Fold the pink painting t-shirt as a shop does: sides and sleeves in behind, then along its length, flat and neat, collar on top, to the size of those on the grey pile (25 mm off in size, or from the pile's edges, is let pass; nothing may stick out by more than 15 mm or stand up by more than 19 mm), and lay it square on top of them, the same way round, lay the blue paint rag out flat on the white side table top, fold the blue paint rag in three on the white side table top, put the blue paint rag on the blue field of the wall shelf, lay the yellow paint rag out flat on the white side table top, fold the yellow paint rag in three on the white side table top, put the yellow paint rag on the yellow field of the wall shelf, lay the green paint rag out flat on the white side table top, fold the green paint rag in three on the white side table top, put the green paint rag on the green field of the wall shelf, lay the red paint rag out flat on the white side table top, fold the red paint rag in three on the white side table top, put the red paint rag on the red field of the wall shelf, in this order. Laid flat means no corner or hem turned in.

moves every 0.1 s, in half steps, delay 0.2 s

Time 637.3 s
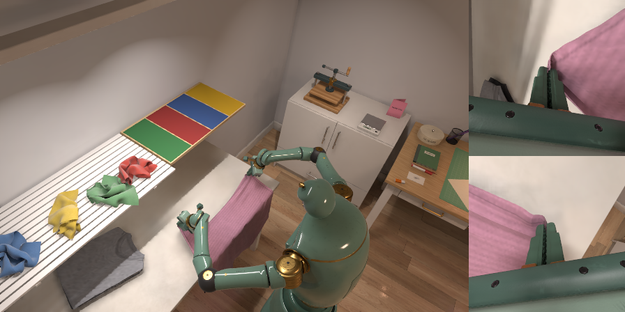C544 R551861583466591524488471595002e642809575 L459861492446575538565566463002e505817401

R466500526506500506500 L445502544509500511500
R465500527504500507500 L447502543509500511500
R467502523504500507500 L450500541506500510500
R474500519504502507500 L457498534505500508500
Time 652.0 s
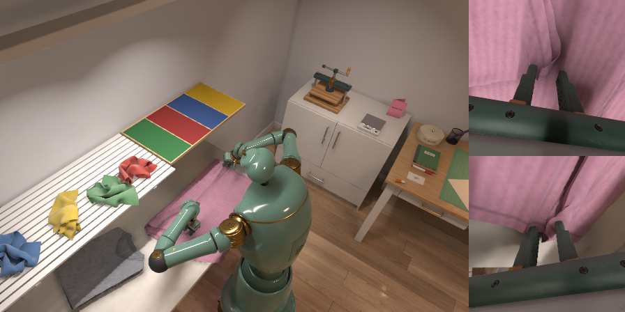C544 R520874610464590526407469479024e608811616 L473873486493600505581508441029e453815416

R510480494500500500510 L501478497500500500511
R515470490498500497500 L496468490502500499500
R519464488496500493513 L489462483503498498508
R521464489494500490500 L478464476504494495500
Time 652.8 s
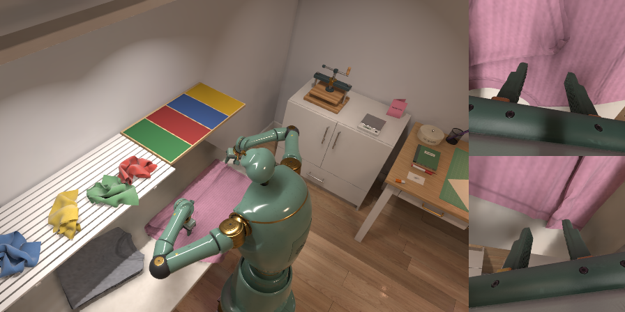C544 R526864607472594519405476481043e611806616 L468862480498600508583507445054e456809406

R525486494485500476504 L460486459508490490510
R526488489484500475500 L459492457508492490500
R524488490483500477500 L460496459508492490504
R521490492487500482500 L468496468507492493500
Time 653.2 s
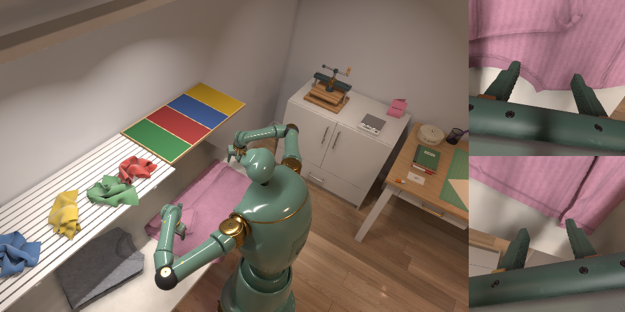C544 R531861606488599509402489483052e609803616 L459858471505599514587503451073e464804394

R516494495492500486500 L480496479504494495500
R508498497495500492500 L489498490
R502498499498500497505 L495498496
hold
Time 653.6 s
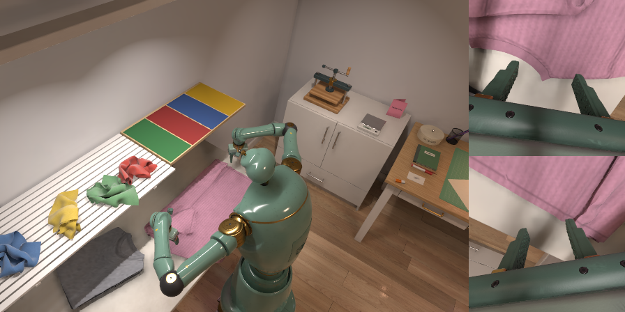C544 R535859605500600500401500483052e606801616 L453858465509598519590500456077e470802387

R500500500501500502497
R500500500
R502500499500500500500
R502498499
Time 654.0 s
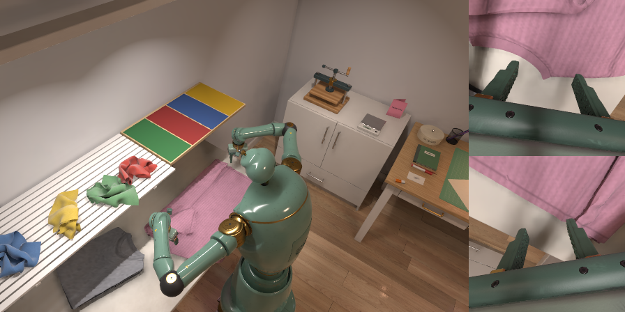C544 R535859605500600500401500483055e606801616 L452858465509598518590500456077e470802387

hold
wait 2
B493500500
B481499500
R505496497 B468499500
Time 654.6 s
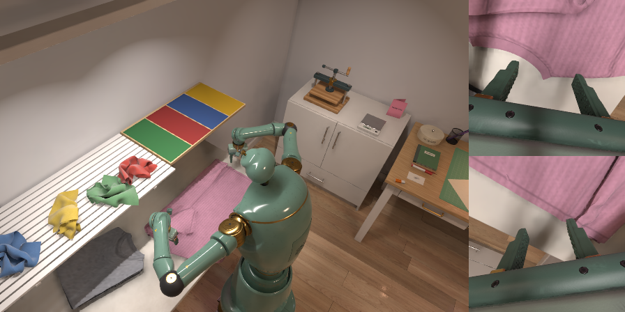C544 R535859604500600500401500483055e607801616 L453858465509598518590500456077e471802386

B456499500
B447498500
B443498500
B439498500
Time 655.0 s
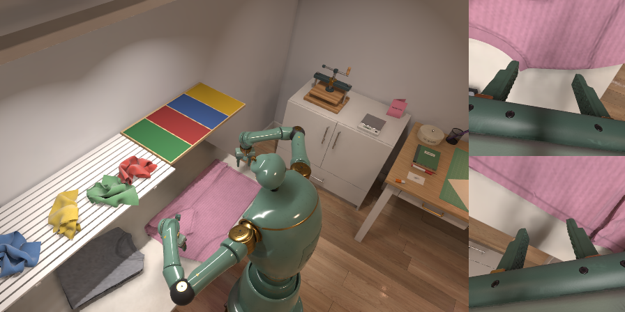C544 R548859595500600500401500483055e617801609 L466858456509598518590500456077e481802379

B441498500
B444498501
B452498500
B461499500
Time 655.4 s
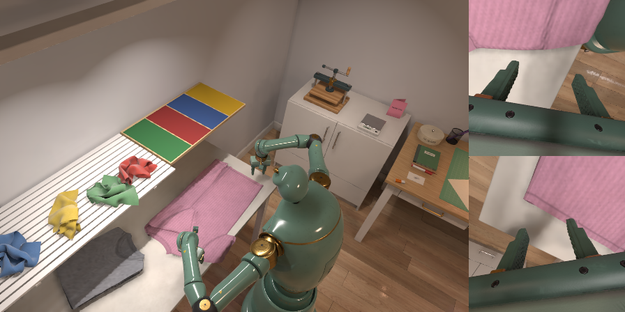C544 R571859578500600500401500483055e643801591 L489858439509598518590500456077e507802361

B474499500
B488500500
hold
hold
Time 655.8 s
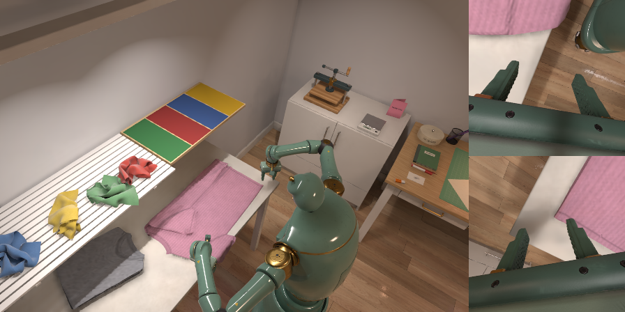C544 R581859572500600500401500483055e652801584 L499858432509598519590500456077e516802354

hold
hold
hold
hold
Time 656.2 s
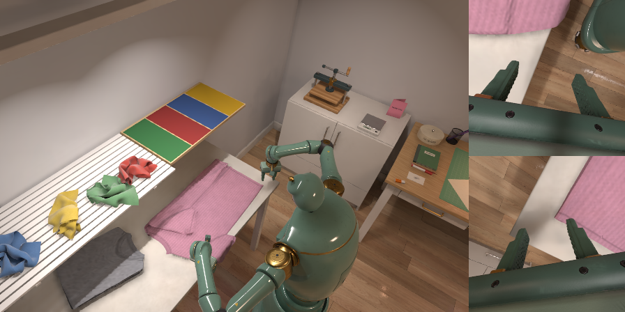C544 R581859572500600500401500483055e652801583 L499858432509598518590500456077e517802354

B497500500
B486500500
B471499500
B458499500
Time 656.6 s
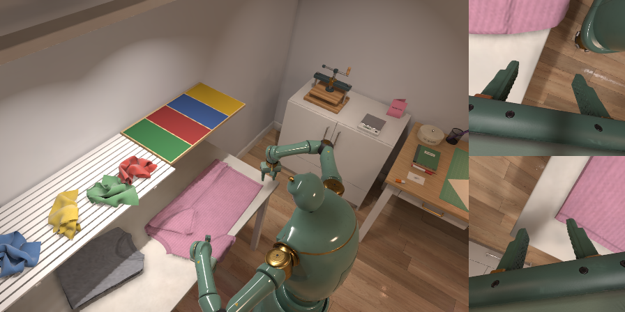C544 R581859571500600500401500483055e653801583 L499858432509598518590500456077e517802353

B453499500
B456499499
B464499500
B479499500
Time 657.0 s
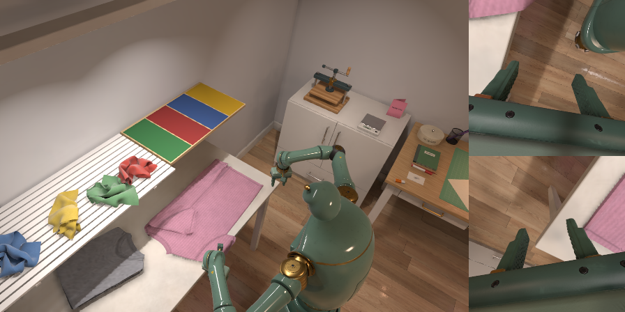C544 R597859560500600500401500483055e666801574 L514858421509598518590500456077e530802344

hold
hold
hold
hold
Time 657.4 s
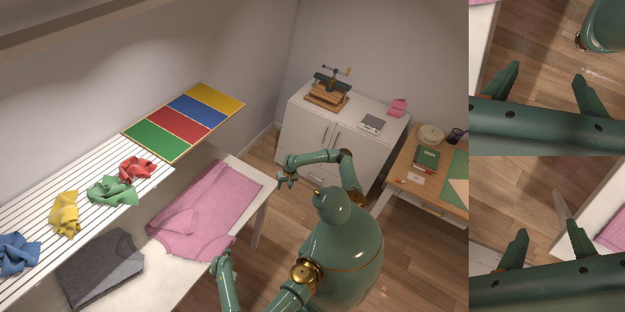C544 R602859556500600500401500483055e674801568 L520858417509598518590500456077e538802338

hold
hold
hold
hold
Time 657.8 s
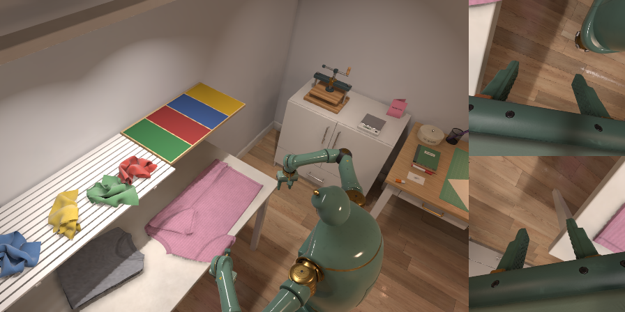C544 R603859556500600500401500483055e674801568 L520858417509598518590500456077e538802338

L500500500500500500503
R493500504 L493504504502496503500
R487502510500500500503 L486506511504492510492
R479504515 L478512518506486517500
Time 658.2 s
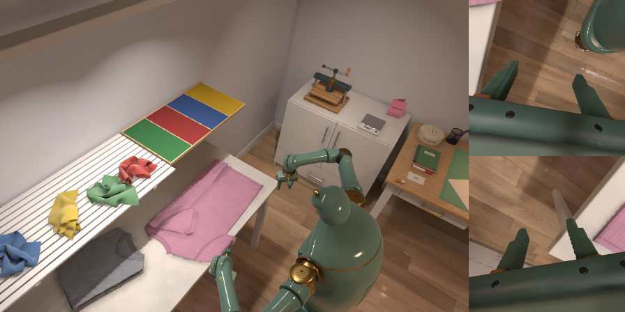C544 R602859557500600500401500483055e673801568 L519858417508598519590501457080e538802338

R472504522500500500494 L472516522507480522496
R468504525 L468520525508478524500
R468506525501500502492 L471522525510480524500
R470506523 L478524521513482525500
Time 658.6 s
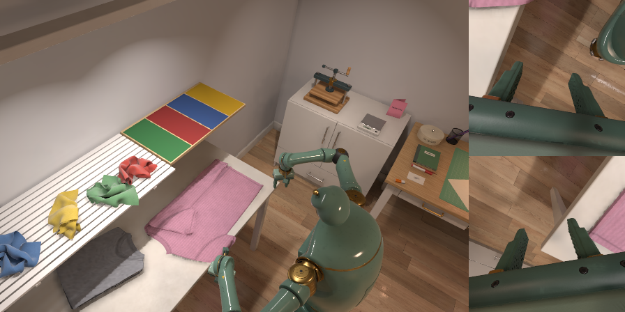C544 R597860560500600499401500483051e670801568 L514861421493597523594514467066e537803339

R470506523 L482526516514482527500
R467506523 L490528514516484525500
R467508523500500500497 L496530512515486524500
R471512521500500500507 L497530511515486524500
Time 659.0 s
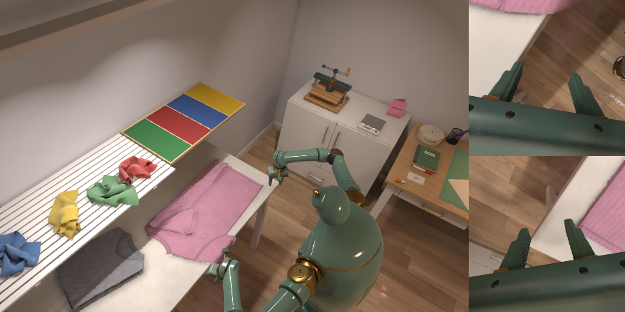C544 R589862566500600500401500483050e662803568 L510868426470590530592536484066e537805340

R472516520 L498528513518484524500
R474522519503500501500 L502528511521486522500
R477526517 L504530510523490518500
R477528517 L506530513527492516500
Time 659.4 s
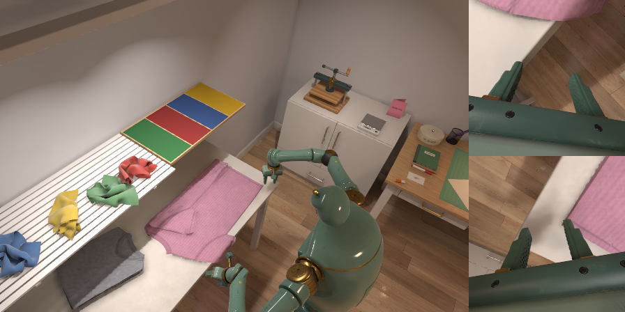C544 R582866571500600500401500483047e655805567 L509874429451579536585553500066e537808340

R477526517501500502503 L508530514528494515500
R482522513 L510530513529494513500
R491514508501500502496 L512528511531494511503
R496506505 L513526513530498507500
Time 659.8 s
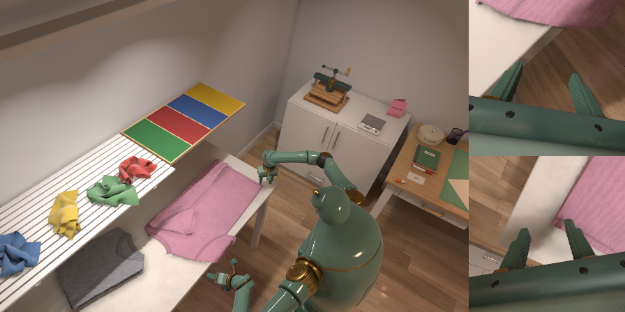C544 R578871574500600500401500483050e650808566 L510880431442566547579560514066e537812341

R500502500500500500500 L511522514530504503497
L510518513531508497500
R502498499 L510516513532510494500
L510514513530510495500
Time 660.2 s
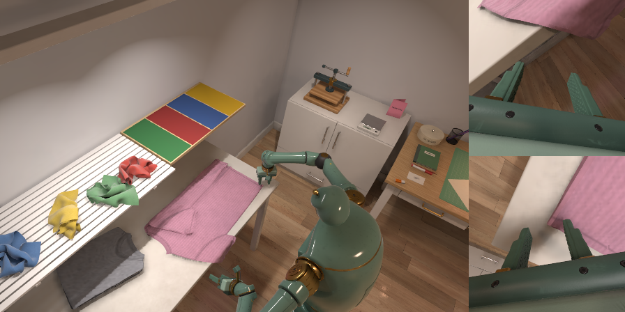C544 R577873575500600500401500483046e649809566 L513887435440550562578556529063e538818342

L511514514529510494497
R500500500 L510512513528510492507
L508510514529512489500
L508508516527514486500e495510508
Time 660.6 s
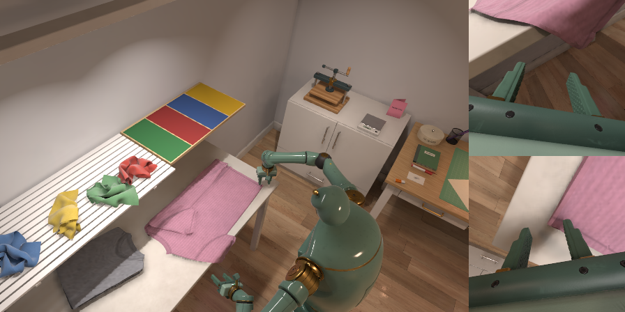C544 R577872575500600500401500483046e649809566 L515890437447539575582546534060e538821342

L508504516523516483500
L507500515523516483500
L507500515523516483500
L505500511517512485500
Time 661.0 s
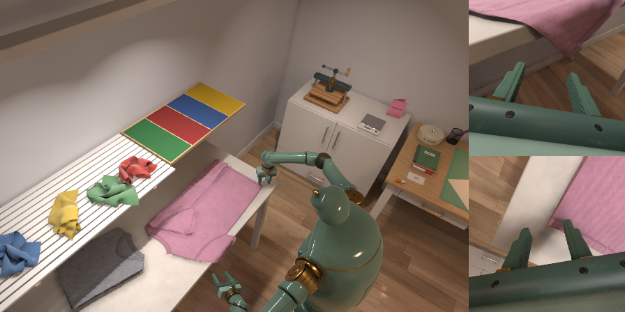C544 R577873575500600500401500483046e649810566 L516892441461528588590528532060e538824343

L503500508511508491500
L502500503507504496500
L503498501502502499500
hold
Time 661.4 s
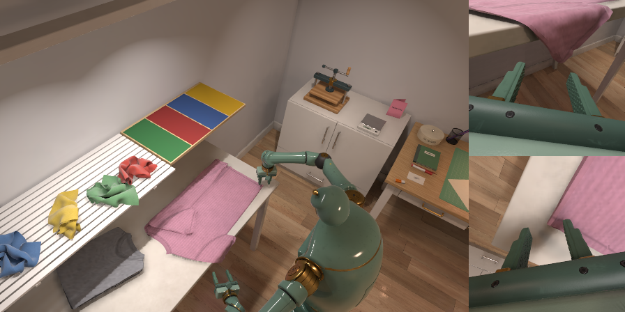C544 R577873575500600500401500483046e649810566 L517892443469522592594518528060e537825345

hold
R502502499 L501502506502500499500
R502504499 L501504513501502497503
R503508501 L505506523501502497500
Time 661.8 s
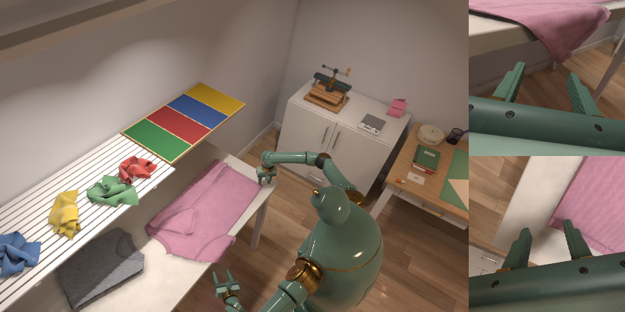C544 R577873575500600500401500483046e649810566 L517892443469522592594518527060e537825345

R501510502 L506506529503502498497
R500512500 L507506534502502496500
R499510498 L505506535502502496496
R502510499 L502506534
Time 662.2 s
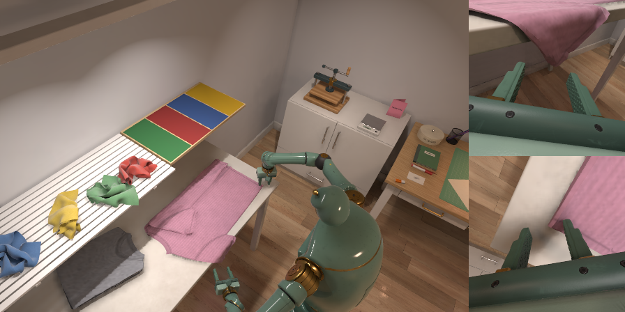C544 R577875575500600500401500483046e649811566 L518894448471521593595516526057e536828347

R503510501 L498506534
R501508502 L496504535
R501508502 L495504534
R500506500 L497502525
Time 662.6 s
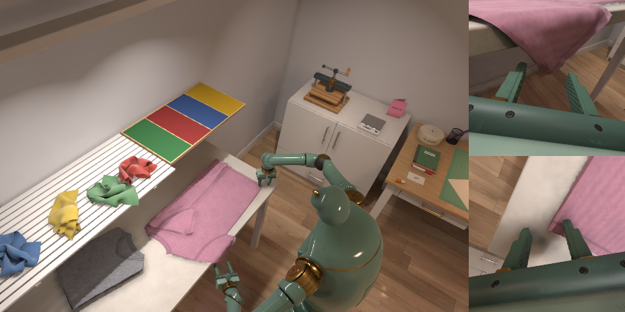C544 R577877575500600500401500483046e649812566 L518895457472521594596514525056e535834353

L499500517500500500503
L498500508
R502502499
L502500499500500500496
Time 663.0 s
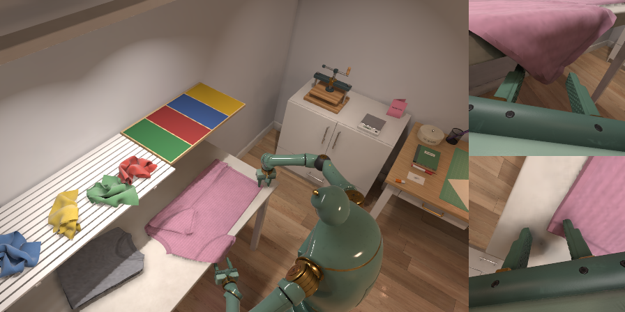C544 R577878575500600500401500483045e649813566 L517896462472521594596514525059e534836356

hold
hold
hold
R497500499500500500488 L500498500500500500486
R494500499500500500477 L498498501500500500472
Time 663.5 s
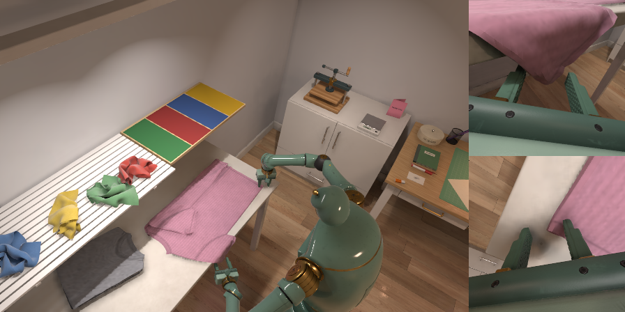C544 R577878575500600500401500483046e649813566 L517896462472521594596514525055e534836356

R492500498 L499496503
R494500499500500500490 L501496502500500500490
R494502499 L501496502500500500490
R492502498500500500494 L501498502500500500491
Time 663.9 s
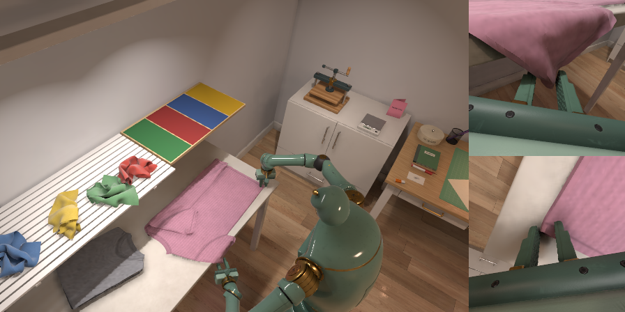C544 R576878575500600500401500483022e648813565 L517896462472521594596514525027e534836356

R492502498500500500494 L501498502500500500491
R493502500500500500495 L501498502500500500495
R494502499 L501496502
R493504497
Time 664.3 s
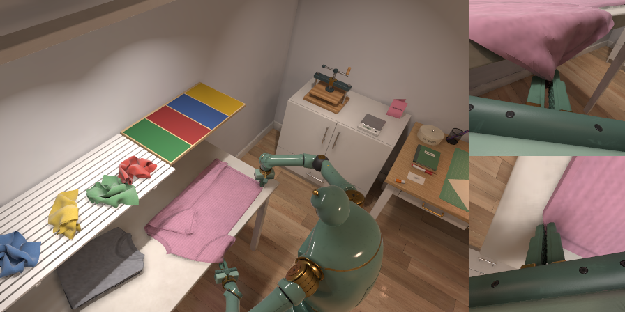C544 R575878575500600500401500483004e646813565 L517895462472521594596514525007e534836356

L501498502
hold
hold
hold
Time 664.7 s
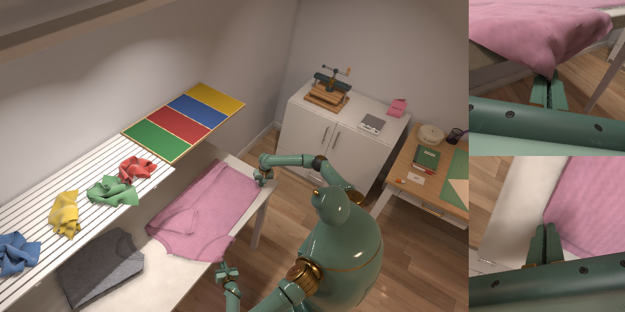C544 R573878575500600500401500483002e645813564 L517895463472521594596514525003e534836356

hold
R499502498500498500500 L505494492496496498500e499488494
R499500498 L510490482491490496500
R499498498500496500500 L516484473487484494500
R499494498500492500500 L520478468482478490500
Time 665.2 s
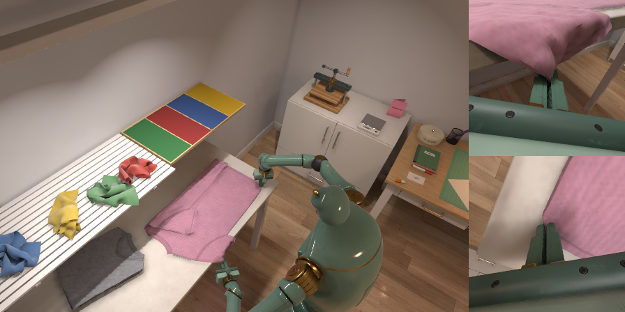C544 R573878575500600500402500483002e645813564 L518894461470523593595514527003e534835356

R502492499500492500500 L518476472479478489500
R502492499500494500500 L515476479480478487500
R500494500500494500500 L509474485481478484500
R500494500500492500500 L505472490479480482500
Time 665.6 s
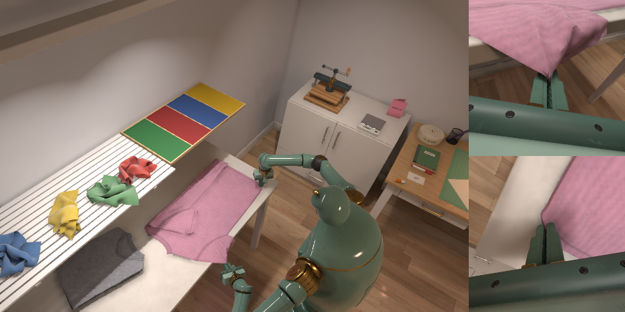C544 R573877574500600500402500478002e645813564 L522889455459538583591511540003e535830350

R500494500500492500500 L505472492479480482500
R500494500500494500500 L506470494478480480500
R500494500500494500500 L504470495480480479500
R502494499500492500500 L502472496480478479500
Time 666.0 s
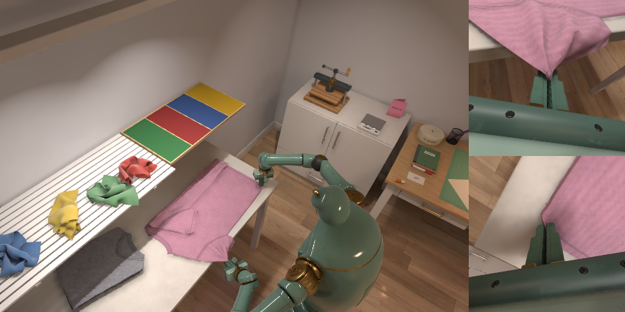C544 R573876574500600500404500473002e645812564 L523883453453555569585507552003e533825350

R501494497500492500500 L499470498483478477500
R501494497500492500500 L494468501489480474500
R501494497500490500500 L492468505490480473500
R502494499500490500500 L490470506491480475500e476480529
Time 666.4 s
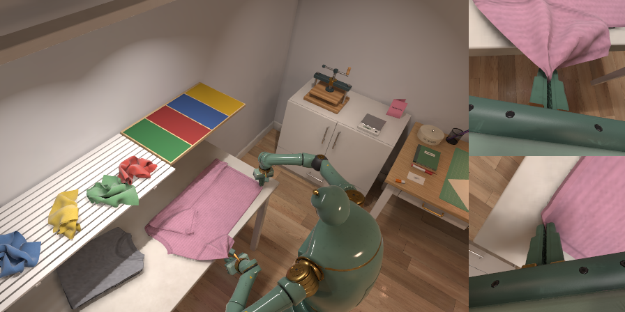C544 R573875574500600500405500468002e645812564 L524876453455571554577501563003e529823355

R500496500500490500500e498492501 L492470505491480475500
R500494500500490500500 L494468506490480473500
R500492500500490500500 L494468506490480473500
R502494499500490500500 L493470507490480473500
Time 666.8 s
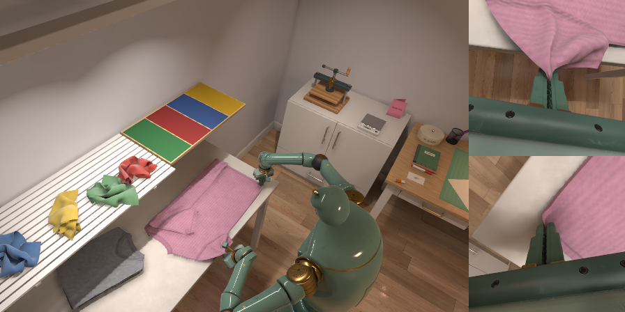C544 R573874574500600500408500461002e645811565 L522870454463582543567492574003e525819360

R499494498500488500500 L489468512492476476500
R500492500500488500500 L485468514493474481500
R502490499500484500500 L479466515494472483500
R501490497500482500500 L475466516495470484500
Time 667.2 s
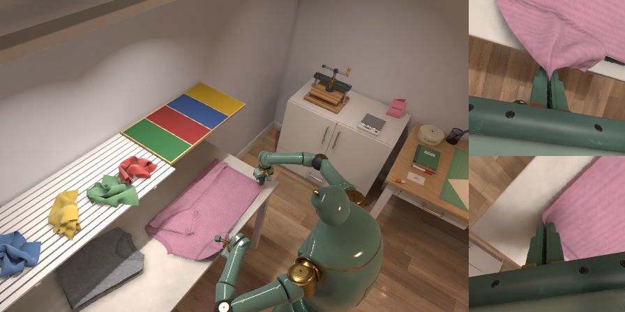C544 R573873574500600500412500453002e645810565 L519863456472591532551486585003e521815367

R501492497500484500500 L476466515494470487500
R501492497500484500500 L477466517494470487500
R502492499500482500500 L476468518494470487500
R500492500500482500500 L471470518497470488500
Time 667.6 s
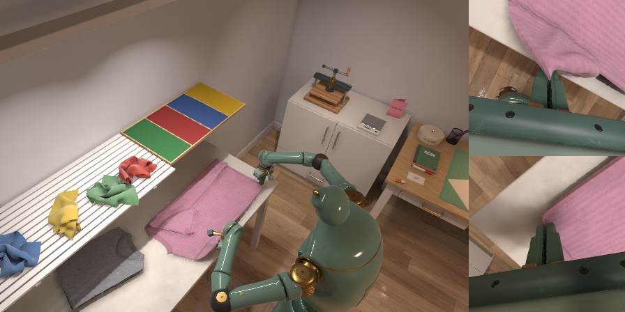C544 R573871574500600500419500441002e645810565 L514855460478595521526485595003e517809377

R499492498500480500500 L468474520499470491500
R501490497500480500500 L467478523504470495500
R502492499500478500500 L466480526508468497500
R500494500500478500500 L465482527509466499500
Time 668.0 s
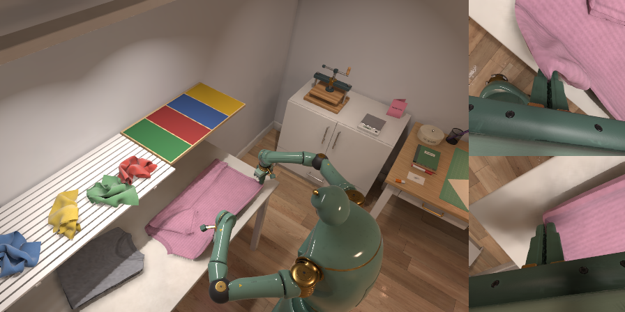C544 R573869573500600500429500430002e645810565 L507849465482597516503484599003e515804385

R500494500500480500500 L463484528507466500500
R500492500500480500500 L464486525507470500500
R500492500500482500500 L472488520507476500500
R500494500500488500500 L481490512504482500500
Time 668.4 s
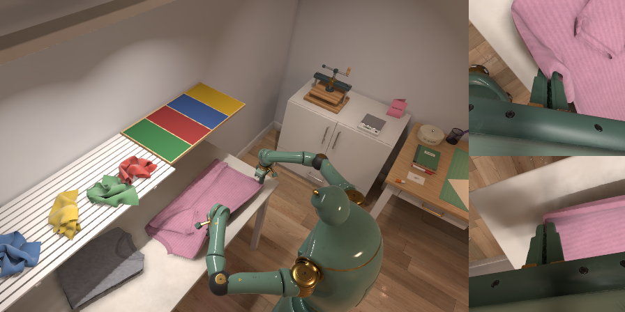C544 R572868573500600500441500420002e645810565 L499846471479596516478479595003e515802391

L490492504
L498496501
hold
hold
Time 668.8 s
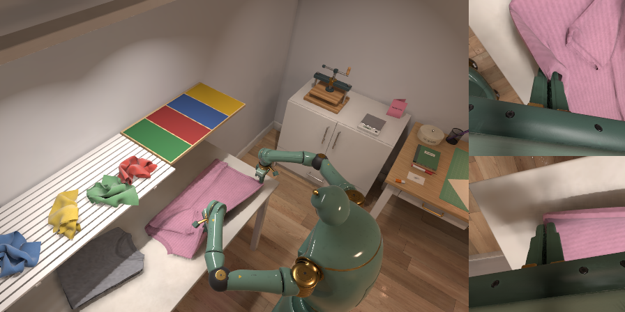C544 R572867574500600500445500417002e644810565 L496844473478596516471478593003e515802393

hold
hold
hold
R502498499
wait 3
B501500500
B504500500
B507500500
B510500500
